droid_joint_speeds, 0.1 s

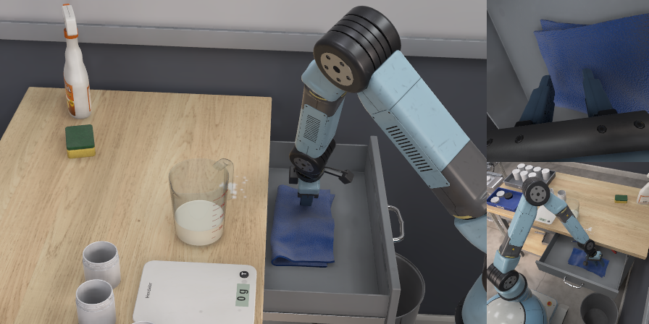R joints 16 40 -34 124 -12 2 -27, 535 -460 786, 0 -47 -88, 0 88 -47, 40. Camera 635 1134 1990, 3 -82 -57, -100 -5 2

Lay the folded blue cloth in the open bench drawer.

[0.49, -0.51, 0.60, 0.06, -0.23, 0.40, -0.35, 0.64]
